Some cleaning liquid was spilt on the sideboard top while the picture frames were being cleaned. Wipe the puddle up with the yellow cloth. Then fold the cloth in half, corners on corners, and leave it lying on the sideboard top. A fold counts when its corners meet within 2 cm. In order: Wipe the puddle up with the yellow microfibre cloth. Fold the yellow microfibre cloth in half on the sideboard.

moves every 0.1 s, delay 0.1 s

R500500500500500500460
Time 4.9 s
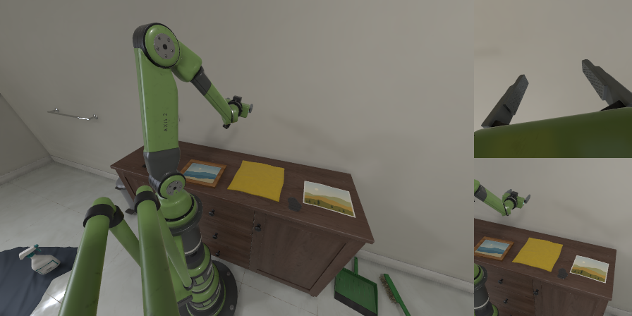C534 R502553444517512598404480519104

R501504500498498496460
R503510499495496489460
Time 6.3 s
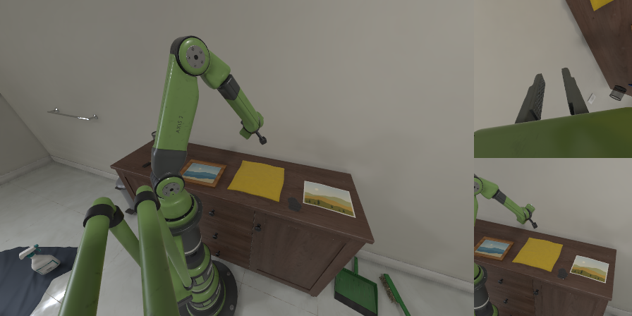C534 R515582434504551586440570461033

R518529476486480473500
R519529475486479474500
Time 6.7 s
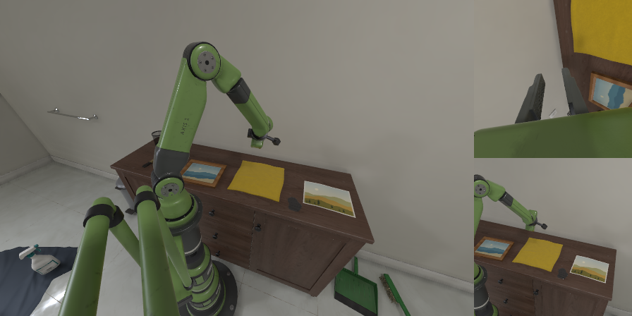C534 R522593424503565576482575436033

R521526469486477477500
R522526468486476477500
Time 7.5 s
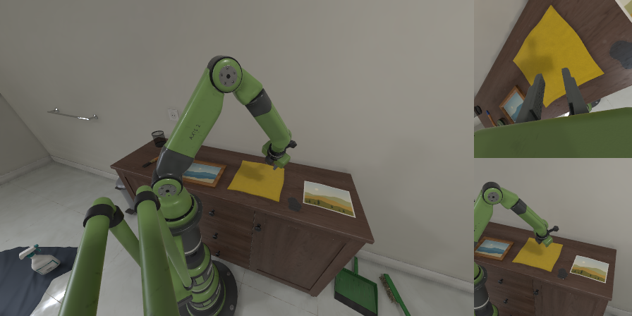C534 R540613399506587549567533434033

R521522463486473485500
R518525469487475486500
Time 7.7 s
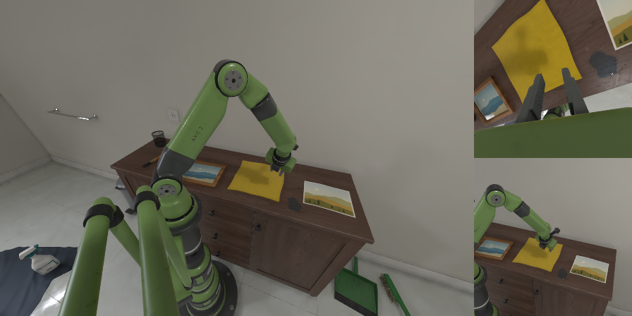C534 R545618389508591541585515450033

R513530478490482490500
R508537486
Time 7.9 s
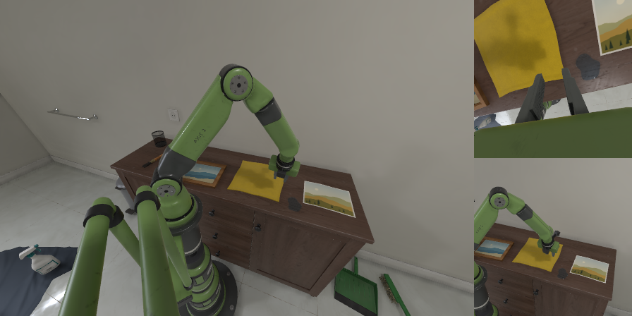C534 R549624383510593535593503464033

R504538494
R501534498
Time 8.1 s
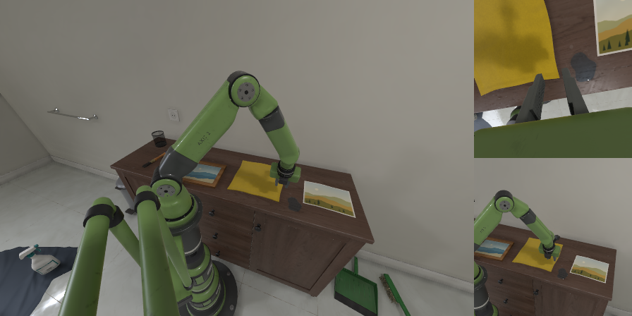C534 R550631381511594533595500467033

R500523500
hold
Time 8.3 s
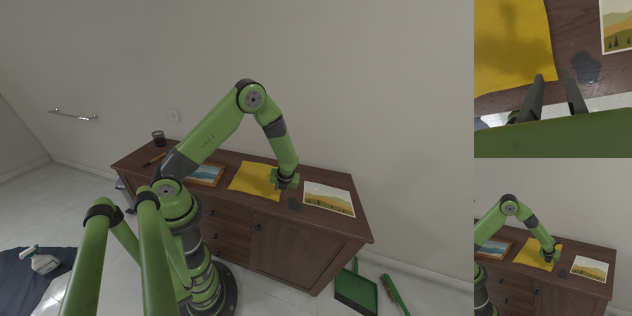C534 R550636381511594532594500467033

R500502500
hold
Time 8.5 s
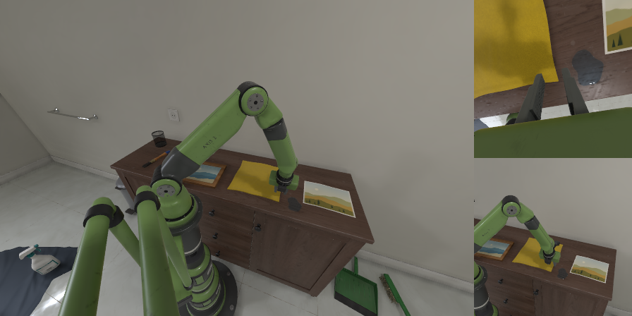C534 R550639381511594532594500467033

R500500500
R499503499
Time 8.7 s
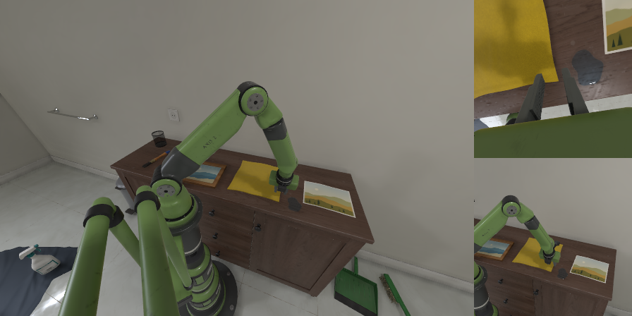C534 R550639381511594532594500467033

R498512497
R497522495
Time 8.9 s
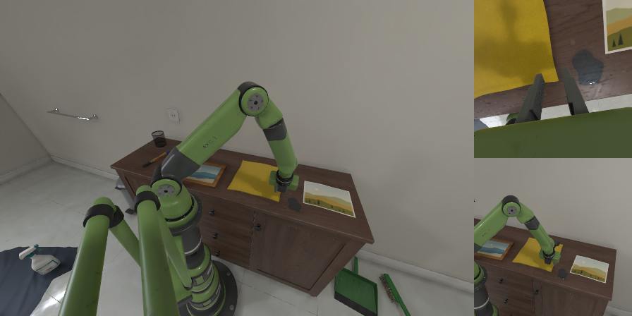C534 R550640381511594532594500467033

R497524495
R497521496
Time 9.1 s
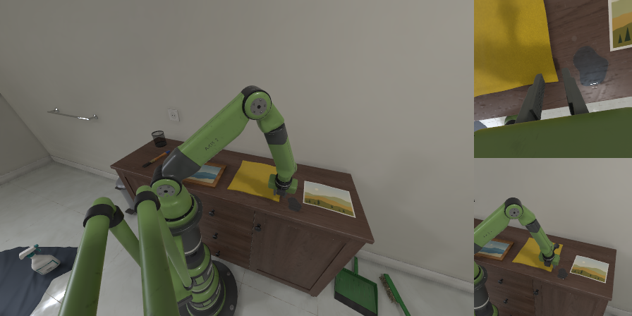C534 R549645380511594532594500467033

R498516498
R499512499
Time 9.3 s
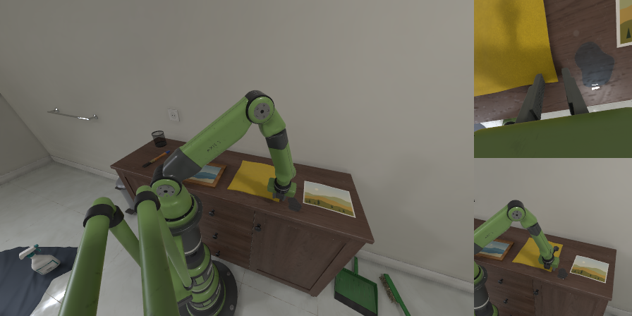C534 R549648379511594532594500467033

R500506500
hold
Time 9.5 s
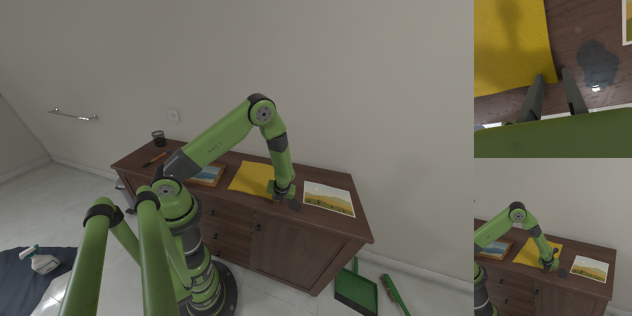C534 R549650379511594532594500467032

hold
R500503500500499500484
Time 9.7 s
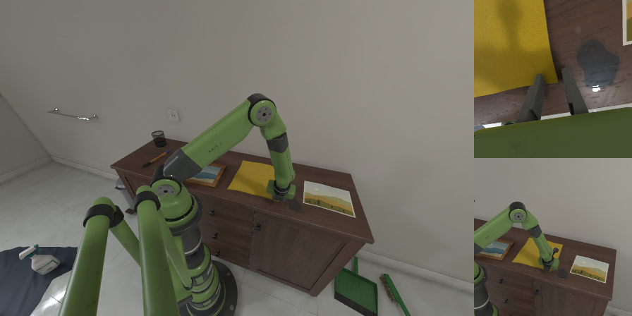C534 R549650379511594533594501467032

R500504501
hold
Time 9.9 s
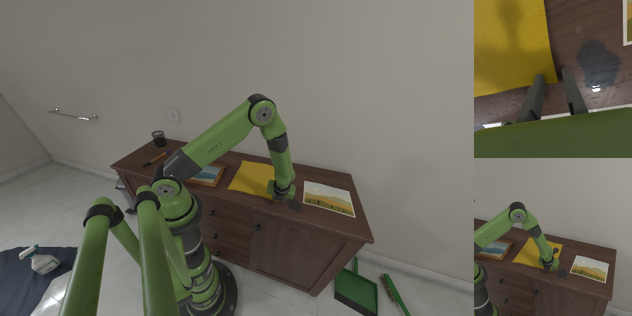C534 R549650379511594533595501467032

R501504500499500499500
hold
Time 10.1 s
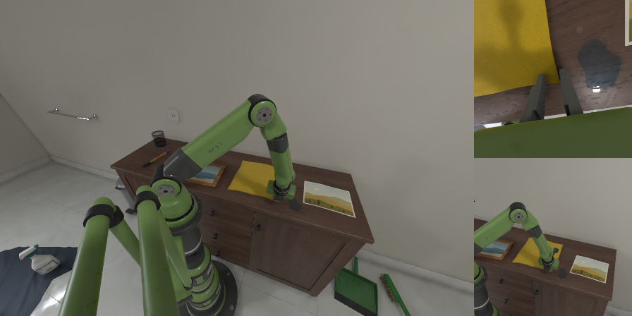C534 R548651379510594533595501468019

R501502500
hold
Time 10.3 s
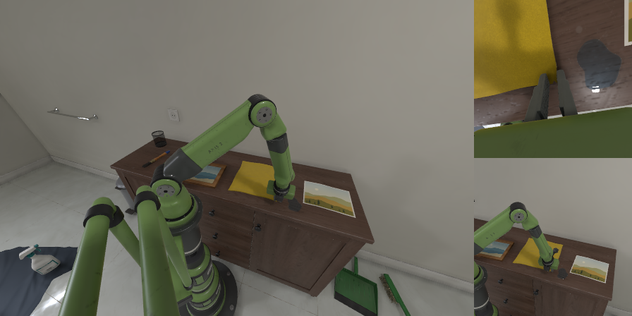C534 R549651379511594532595500467016

R500502500500500500500
hold
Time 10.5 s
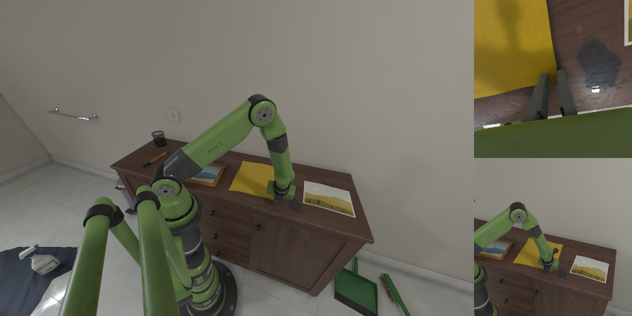C534 R549651379511594532595500467016

hold
R501503501500500500492
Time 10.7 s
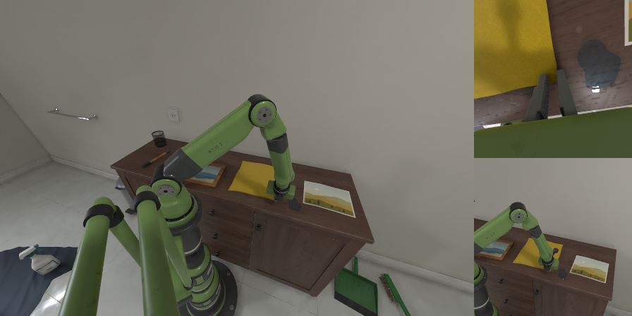C534 R549651379511594533595500467016

R501504501500500500492
R501504501500500500492
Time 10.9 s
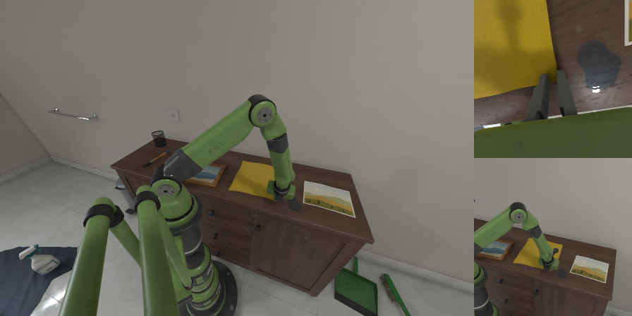C534 R549651379511594533595500467016

hold
hold
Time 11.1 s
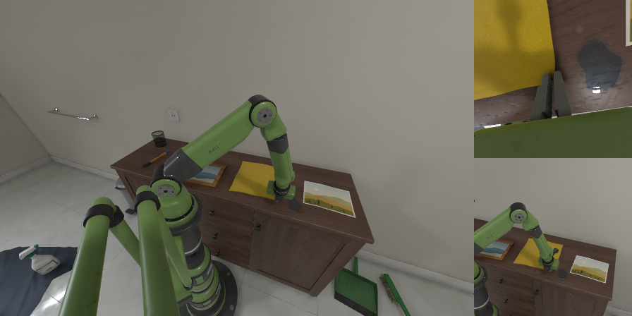C534 R549651379511594533595501467006

R501502500499500499495
hold
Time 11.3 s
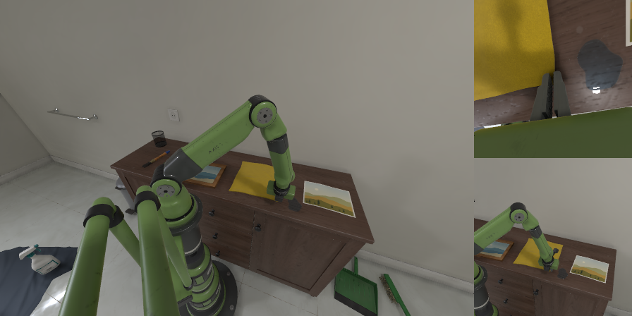C534 R549651379511594533595501467006

R500502500500500500500
hold
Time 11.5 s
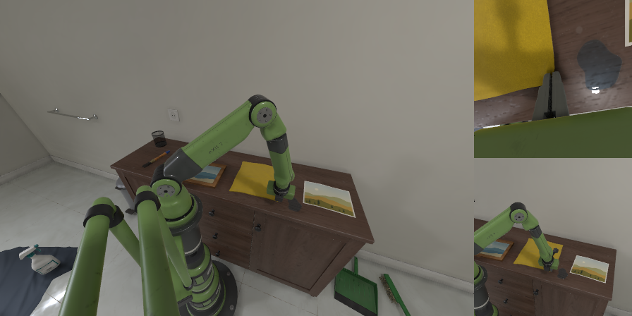C534 R549652379511594532595500467002

hold
R505492497499500499500
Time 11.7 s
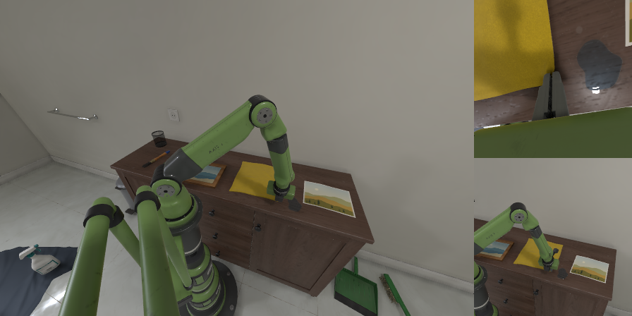C534 R549652379511594533595500467002

R510481494498500498500
R515471491498500497500
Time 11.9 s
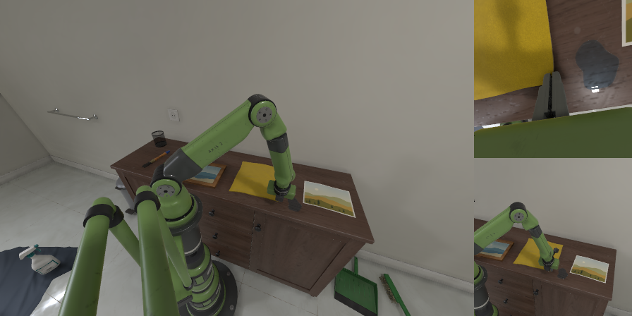C534 R549651379511594532595500467002

R518470489498500497500
R525476485498500497500
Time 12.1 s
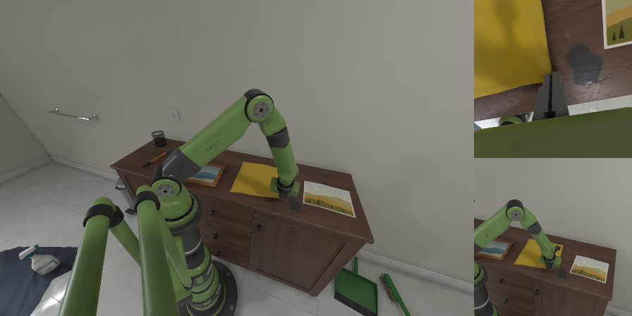C534 R553644377514594531594497467002

R530485482497500496500
R533493480497500495500
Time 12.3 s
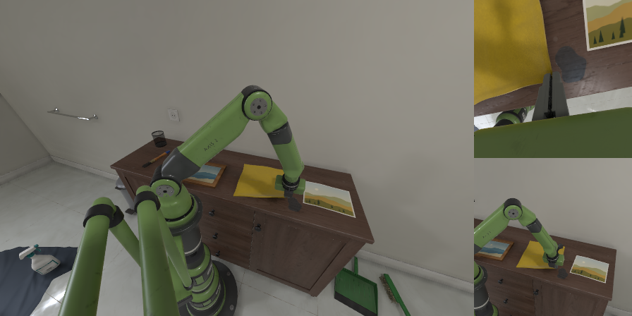C534 R558639374516594529594494468002

R534499480497500495500
R530505482498500496500
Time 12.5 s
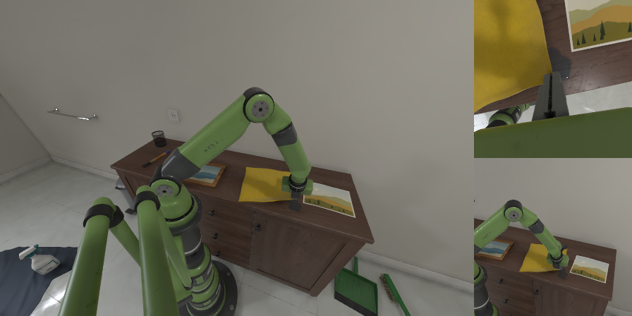C534 R565638370519594527594491468002

R523509485498500497500
R516513489
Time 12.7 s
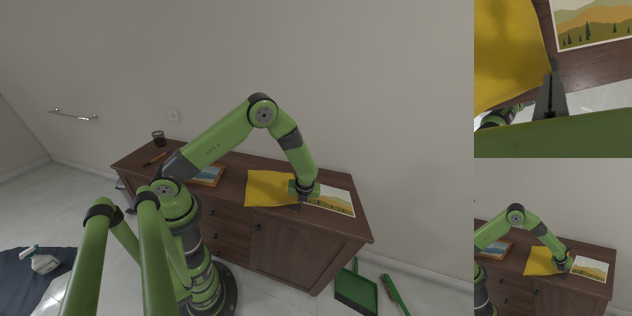C534 R569639367520594526594489468002

R513516492
R510517494
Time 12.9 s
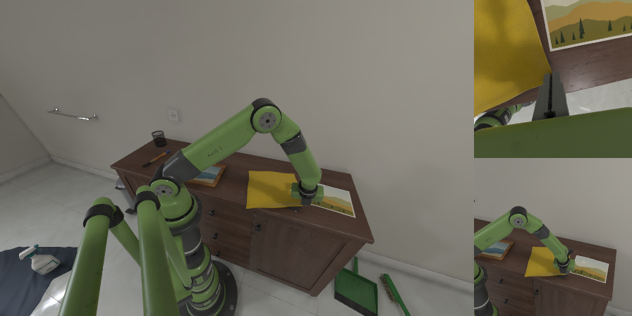C534 R573642364521594525594487468002

R509518495
R508518496
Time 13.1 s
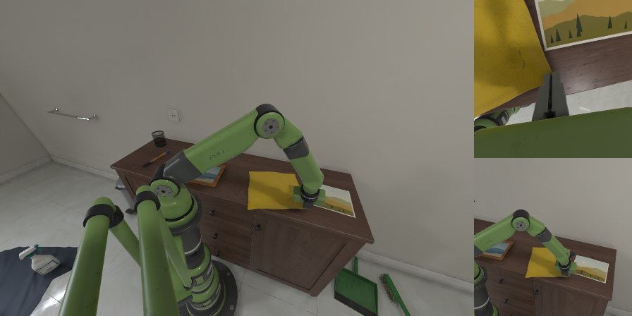C534 R575645363522594525594487468002

R508516496
R505510497
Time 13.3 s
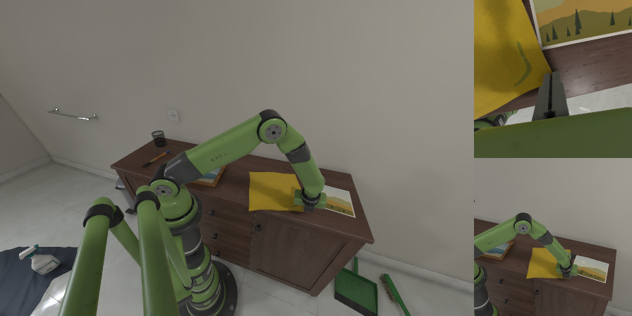C534 R576649362521594525594487468002

hold
hold
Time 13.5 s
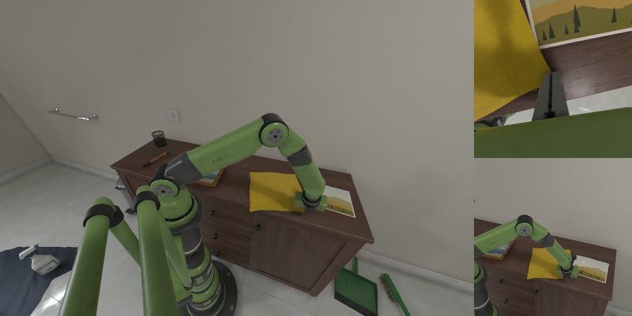C534 R578651362522594525594487468002

hold
hold
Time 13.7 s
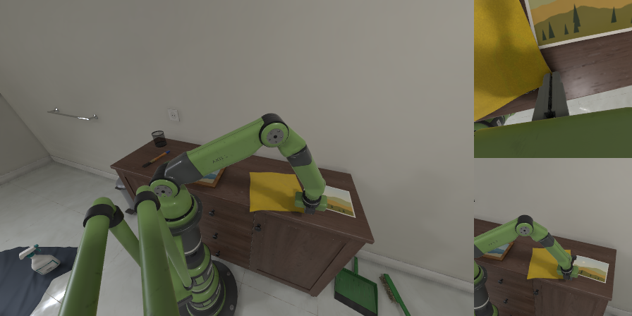C534 R578651362522594525594487468002

hold
hold
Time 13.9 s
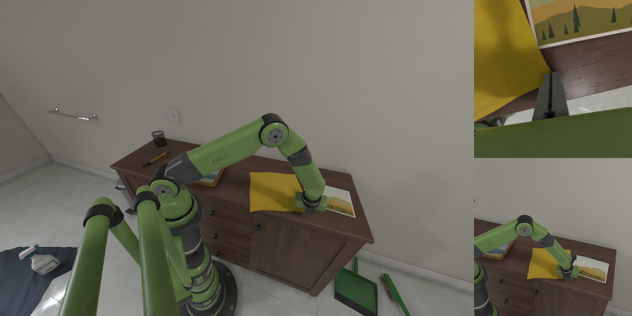C534 R578651362522594525594487468002

hold
R500501505
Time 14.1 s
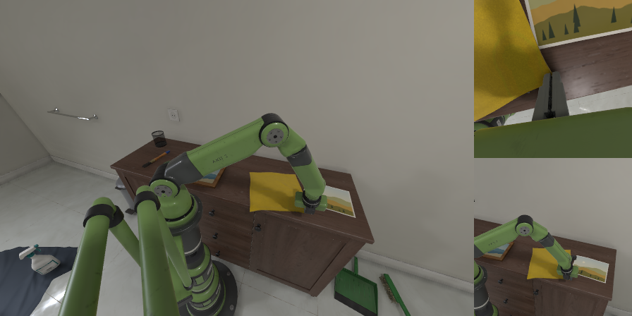C534 R578651362522594525594487468002

R499501510
R499501516
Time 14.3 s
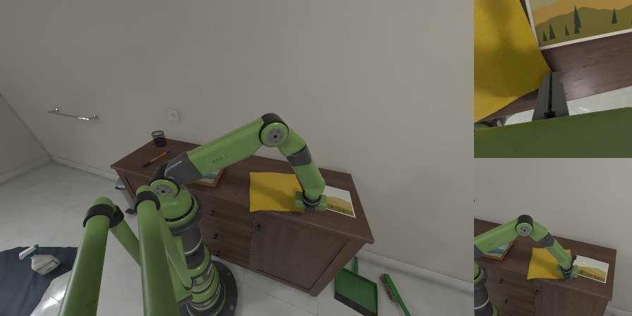C534 R578651363522594525594487468002

R499500517
R499500509
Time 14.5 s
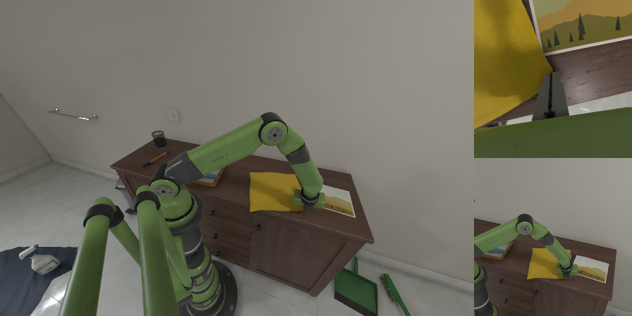C534 R577651365522594525594487468002

R500500499
R501500487
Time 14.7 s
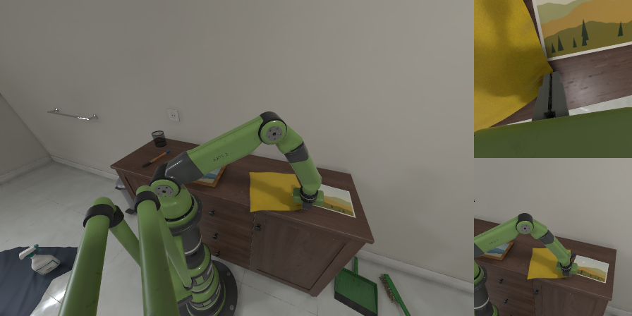C534 R577651367522594525594487468002

R502500481
R501500485
